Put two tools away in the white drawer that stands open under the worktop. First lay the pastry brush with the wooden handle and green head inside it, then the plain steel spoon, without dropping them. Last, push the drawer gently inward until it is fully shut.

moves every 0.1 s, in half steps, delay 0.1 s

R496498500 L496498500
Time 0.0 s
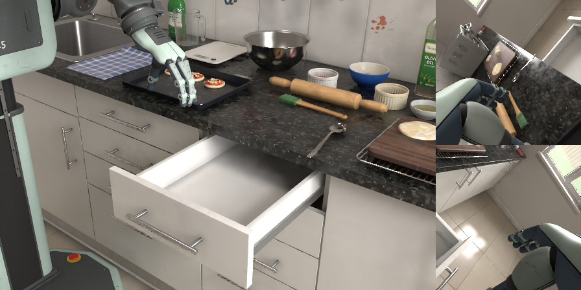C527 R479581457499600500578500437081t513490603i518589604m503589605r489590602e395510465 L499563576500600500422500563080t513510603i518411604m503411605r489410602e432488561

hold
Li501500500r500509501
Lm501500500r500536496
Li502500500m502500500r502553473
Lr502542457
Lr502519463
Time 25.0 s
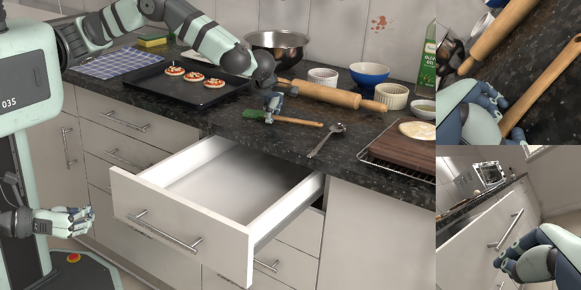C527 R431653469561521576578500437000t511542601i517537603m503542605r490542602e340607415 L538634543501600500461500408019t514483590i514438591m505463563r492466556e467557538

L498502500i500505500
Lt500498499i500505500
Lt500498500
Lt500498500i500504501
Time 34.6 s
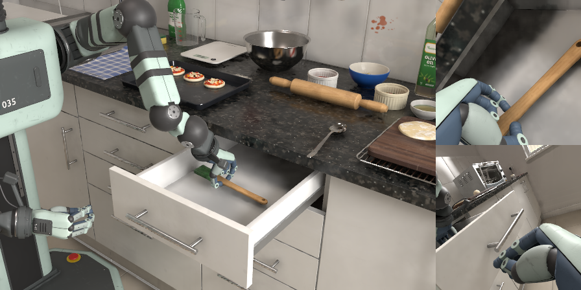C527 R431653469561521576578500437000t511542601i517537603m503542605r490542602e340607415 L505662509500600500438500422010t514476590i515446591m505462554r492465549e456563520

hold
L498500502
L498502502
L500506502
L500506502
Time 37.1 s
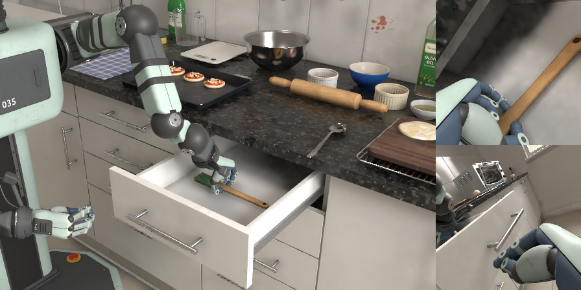C527 R431653469561521576578500437000t511542601i517537603m503542605r490542602e340607415 L505667509500600500438500422010t515477590i515446591m505462554r492464548e457567519

L500500502
L500500502
L500502502
L500502502
L500502502
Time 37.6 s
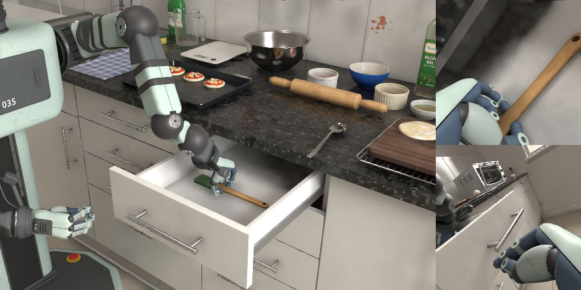C527 R431653469561521576578500437000t511542601i517537603m503542605r490542602e340607415 L505667509500600500438500422010t515477590i515446591m505462554r492464548e457567519

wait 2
Lt499499500i500502499
Lt500500501i500501500
Lt500501500i500499500
L500500502
Lt500502500i500499500
Lt500502500i500499500
Lt499506500i499494500
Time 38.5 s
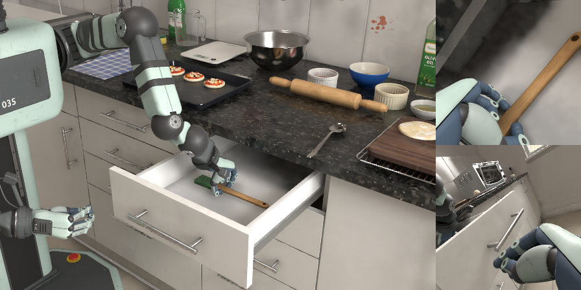C527 R431654469561521576578500437000t511542601i517537603m503542605r490542602e340607415 L505668509500600500438500422012t515478590i515445591m505462554r492464548e457568519

Lt499510500i499489500m500501504r500501504
Lt498510500i498489500m500500505r500502505
Li499491500m500500505r500502506
Lt499504500m500500504
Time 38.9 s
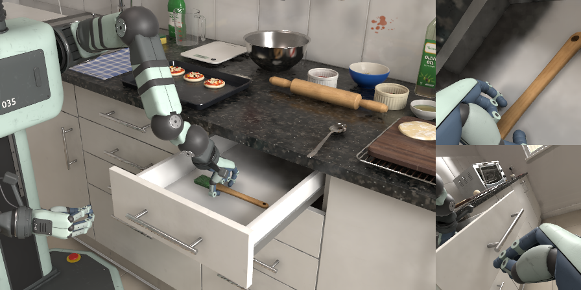C527 R431653469561521576578500437000t511542601i517537603m503542605r490542602e340607415 L505668509500600500438500422027t513488590i513434591m505463558r492466552e457568519

Lt500499500i500499500m500501504r500500503
Lt500497500i500504500m500501502r500500501
Lt500495500i500506500m500500498r500500498
L500500502m500500497
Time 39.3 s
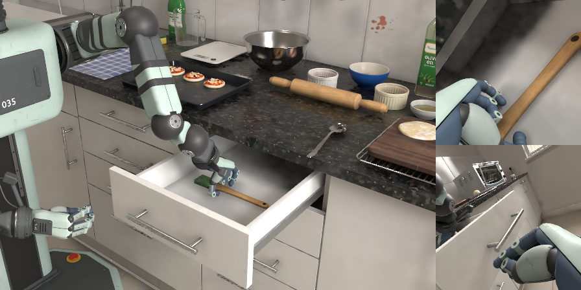C527 R431653469561521576578500437000t511542601i517537603m503542605r490542602e340607415 L505667509500600500438500422026t513487590i513433591m505464562r492466555e457567519

Lt500496500i500504500m500500497
Lm500500497r500500498
Li500503499r500500498
Li500501500m500500497r500500498
Lt500503500i499497501m500500505r500500504
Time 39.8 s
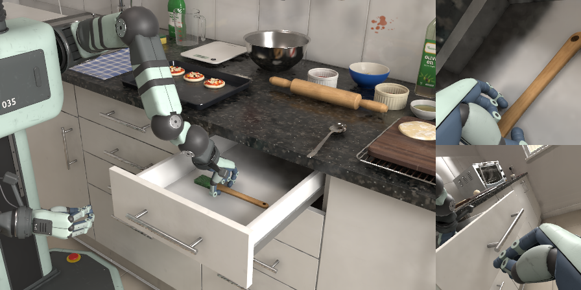C527 R431653469561521576578500437000t511542601i517537603m503542605r490542602e340607415 L505668509500600500438500422019t513483590i514439590m505463557r492466551e457568519

Lt500504500
hold
Li500497500
L500498504t501500500
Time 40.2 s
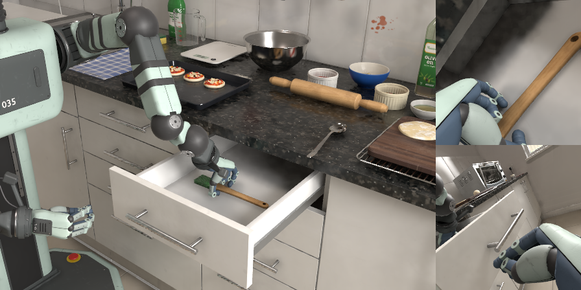C527 R431653469561521576578500437000t511542601i517537603m503542605r490542602e340607415 L505667508500600500438500422023t513486590i513437591m505464562r492466555e457568519

L500494504i500498501
L500488502
L498480502i500501500
L498476502
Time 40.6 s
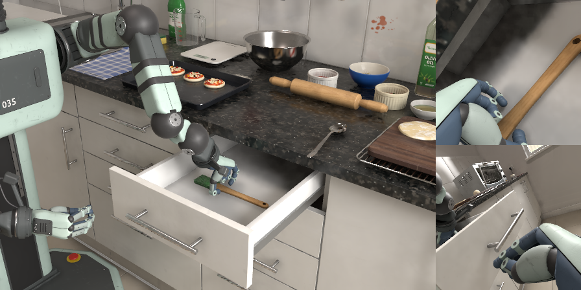C527 R431654469561521576578500437000t511542601i517537603m503542605r490542602e340607415 L505666509500600500438500422024t514486590i513434592m505463562r492466555e457567519

L500470502
L500462502
L500466502
hold
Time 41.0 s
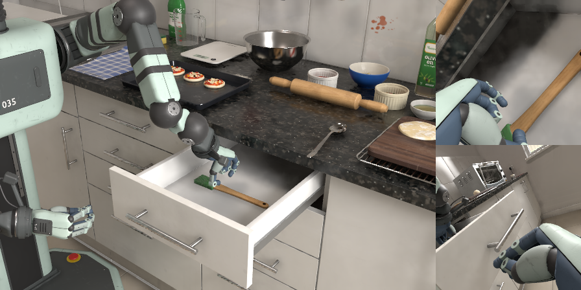C527 R431653469561521576578500437000t511542601i517537603m503542605r490542602e340607415 L505659509500600500438500422024t514486590i514435591m505463562r492466555e456562520

L498496502
hold
hold
L500492502t500497500i500503500
L500486502t500494500i500505500
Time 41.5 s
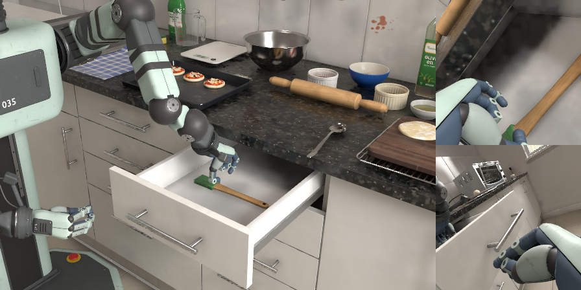C527 R431654469561521576578500437000t511542601i517537603m503542605r490542602e340607415 L505658509500600500438500422024t514486590i514435591m505463562r492466555e455560521

L500476502t501491500
L500466502t500498500i501505500
L500456500i501505500
L500450500t499500500
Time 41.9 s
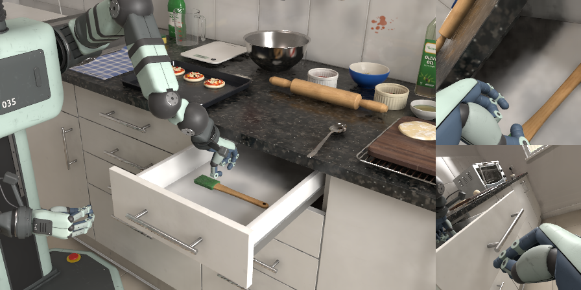C527 R431653469561521576578500437000t511542601i517537603m503542605r490542602e340607415 L505653508500600500438500422014t514479591i514441591m505463562r492466555e454557522

L500446500t500498500
L502446500500502500500t501496500i500501500
L506448499500510500500t500499499i500502499
L508450497502518500500t501500500i500501500
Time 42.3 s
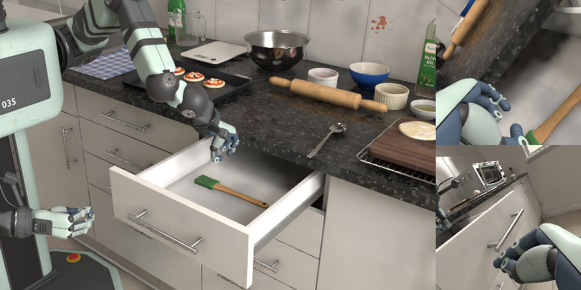C527 R431653469561521576578500437000t511542601i517537603m503542605r490542602e340607415 L505642508500600500437500422011t514478591i515444591m505463562r492466555e451551524

L512450497504524498500t500501500
L514450497504530498500t500497499i500503499m500500499r500500499
L520452498504532500500t500499500i499500500m500500501r500500501
L528456497504532500500t500499500i500499500m500500501r500500501
